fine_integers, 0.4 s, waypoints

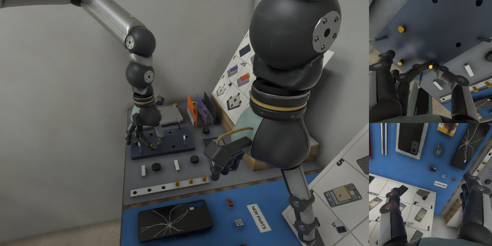R 398 -220 193, 0 0 -100, 0 100 0, 126, tips 0 -75 145, 23 74 147, 0 74 147, -23 74 147. L 405 192 39, 0 0 -100, 44 -90 0, 4, tips 0 13 144, 23 -78 145, 0 -10 146, -23 -78 145. Base. Camera 188 -349 464, 46 71 -53, 82 -57 -5
39793,-22007,19316,1,-31396,-13,12610,0,-7534,14507,2303,7366,14673,0,7366,14673,-2303,7366,14673,40488,19165,3889,-30589,-7032,22,441,0,1252,14428,2303,-7772,14479,0,-959,14590,-2303,-7791,14516,0,0,0

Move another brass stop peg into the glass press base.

39782,-21990,19323,0,-31406,-11,12610,0,-7528,14510,2303,7360,14675,0,7360,14675,-2303,7360,14675,40587,19067,3373,-30657,-6825,-33,0,0,277,14009,2303,-7783,14471,0,697,13795,-2303,-7817,14480,-23,30,2
